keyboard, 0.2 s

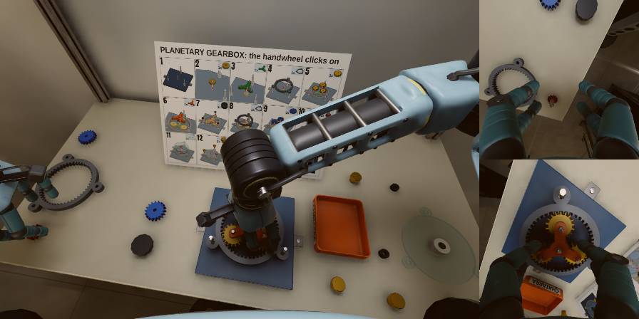R 24 462 161, 4 100 2, -41 0 91, 53, tips 19 -35 132, 19 34 132, -19 58 131, -19 -60 132. L -370 404 159, 0 100 0, 19 0 -98, 57, tips 18 36 131, 19 -37 131, -19 -36 131, -19 36 131. Base. Head -1 56. Camera 538, 0 83 56, 100 0 0

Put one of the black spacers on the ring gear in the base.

R> d35 r24 w11 e3 l1 z39 thumb 0 -2 0 index 0 1 0 L> x1
